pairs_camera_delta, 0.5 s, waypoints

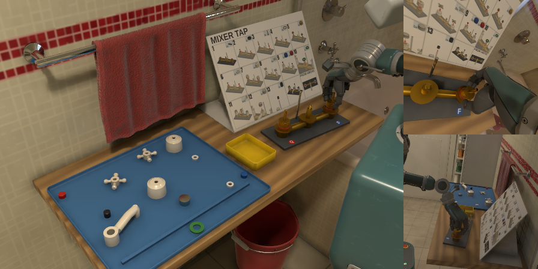R 413 -106 1254, -1 82 57, -16 -57 81, 35, tips 15 21 124, 24 71 126, 7 70 126, -10 40 66, -21 39 59. Base. Camera 698, 1 -82 -57

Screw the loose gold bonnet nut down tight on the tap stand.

position x=+0 y=+0 z=+0 grip=-21 thumb thumb_x=+1 thumb_y=+11 thumb_z=-2 index index_x=-1 index_y=-9 index_z=-1 middle middle_x=-1 middle_y=-8 middle_z=-1 ring ring_x=+0 ring_y=+0 ring_z=-3 little little_x=+1 little_y=+0 little_z=-3 | base forward=+0 left=+0 turn_left=+0.0
